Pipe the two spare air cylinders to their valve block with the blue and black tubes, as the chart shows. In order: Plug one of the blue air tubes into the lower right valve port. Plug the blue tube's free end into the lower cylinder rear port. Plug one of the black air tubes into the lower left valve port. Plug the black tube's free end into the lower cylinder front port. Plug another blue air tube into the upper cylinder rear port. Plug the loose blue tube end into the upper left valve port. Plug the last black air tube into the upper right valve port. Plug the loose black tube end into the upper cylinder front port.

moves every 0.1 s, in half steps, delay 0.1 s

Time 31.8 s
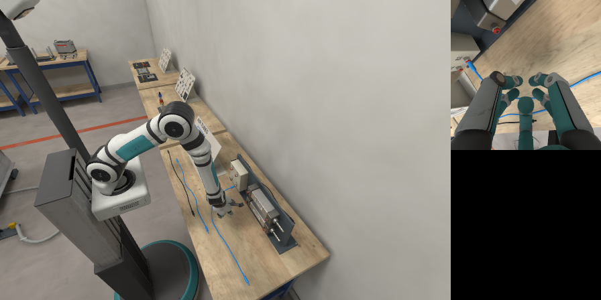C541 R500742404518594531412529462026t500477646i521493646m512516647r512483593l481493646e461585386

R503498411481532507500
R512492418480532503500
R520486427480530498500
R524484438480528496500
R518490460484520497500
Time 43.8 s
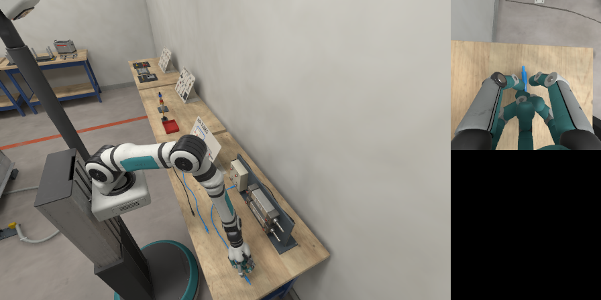C541 R522756339523587457415539534017t500484640i521493646m494492628r513481583l518503606e470607373

Rt500500501m509512512l490499514
Rm510512510l489498514
Rt500499502m509512508l488496514
Rm509511506l487496512
Rt500498502m507509504l486496512
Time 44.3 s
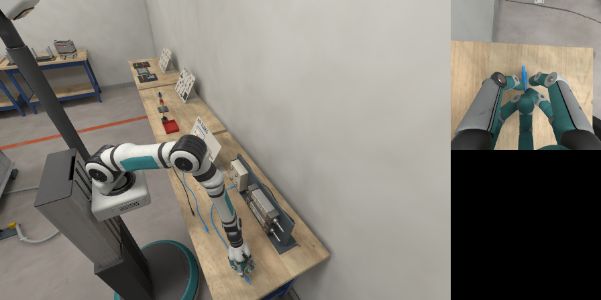C541 R522756339523587457415539534017t500483642i521493646m506510644r512483593l504501627e470607373

Rt500498502m504505502l486495511
Rt500497502l489496509
Rt500498502l491497507
Rt500497502l493498505
Rt500497502l494498505
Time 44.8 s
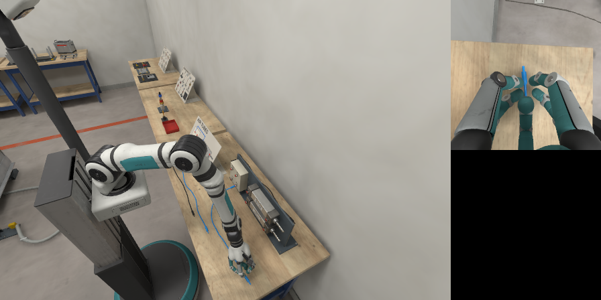C541 R522756339523587457415539534024t500480645i521493646m512516646r512483593l488496641e470607373

R501502498500498500500t500498501l495499504
R509520484500490500500
R517540472500482500500
R511538476500486500500
R505520489501494498500
